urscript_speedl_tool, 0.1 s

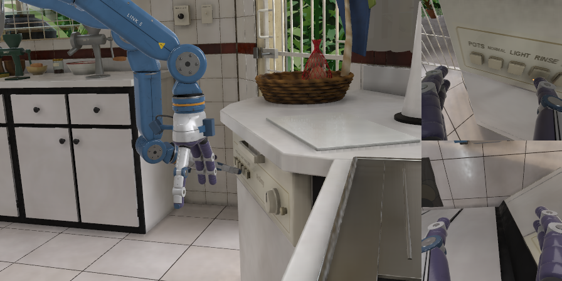R -46 290 947, 1 100 -1, 33 1 94, 126, tips 0 -75 146, 12 74 147, -12 74 147. L 18 387 1473, 83 36 43, 46 0 -89, 126, tips 0 75 145, 12 -74 147, -12 -74 147. Camera 1151, -1 21 98, 100 5 0

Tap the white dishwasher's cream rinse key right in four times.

speedl(in_tool([0.001, 0.000, 0.000, 0.00, 0.00, 0.00]), a=5) # right
rq_move(0) # right
set_thumb([0.000, 0.000, 0.000]) # right
set_index([0.000, 0.000, 0.000]) # right
set_middle([0.000, 0.000, 0.000]) # right
speedl(in_tool([0.000, -0.003, 0.005, 0.00, 0.00, 0.00]), a=5) # left
rq_move(0) # left
set_thumb([0.000, 0.000, 0.000]) # left
set_index([0.000, 0.000, 0.000]) # left
set_middle([0.000, 0.000, 0.000]) # left
